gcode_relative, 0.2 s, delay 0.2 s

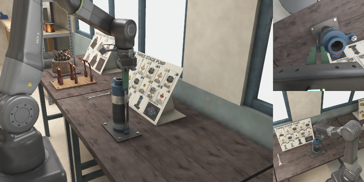R 493 104 243, 0 0 -100, 28 96 0, 12. Base. Camera 32 -768 606, 47 80 -37, 86 -51 0

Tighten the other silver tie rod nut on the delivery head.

G91 G1 X0.0 Y0.0 Z0.0 A0.0 B0.0 C-22.6 S0.0
